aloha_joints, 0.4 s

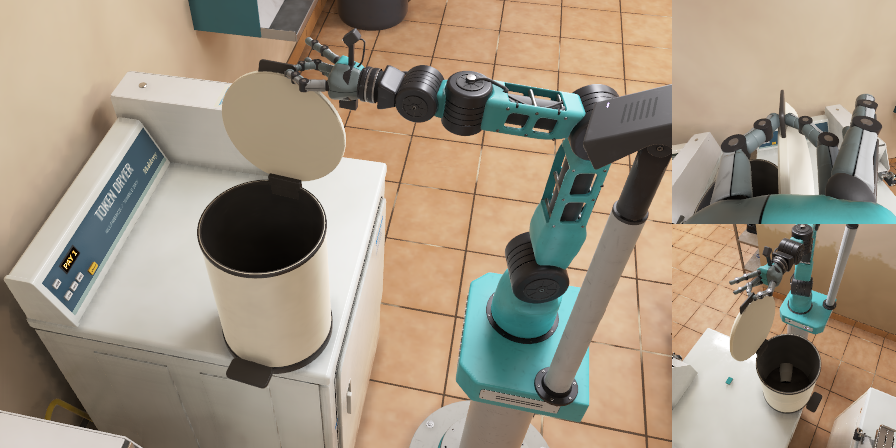R joints -13 -9 97 18 2 94, 513 17 605, 100 -9 0, -9 -99 -8, 1, tips 0 -10 121, 19 75 118, 0 6 122, -19 71 119. Camera 186 970 1311, 18 -65 -74, -97 -24 -3
[-0.230, -0.163, 1.699, 0.322, 0.037, 1.638, 0.01, 0.000, -0.010, 0.121, 0.019, 0.075, 0.118, 0.000, 0.006, 0.122, -0.019, 0.071, 0.119]

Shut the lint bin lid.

[-0.358, -0.134, 1.668, 0.454, 0.035, 1.530, 0.00, 0.000, -0.009, 0.121, 0.019, 0.077, 0.116, 0.000, 0.004, 0.121, -0.019, 0.075, 0.117]
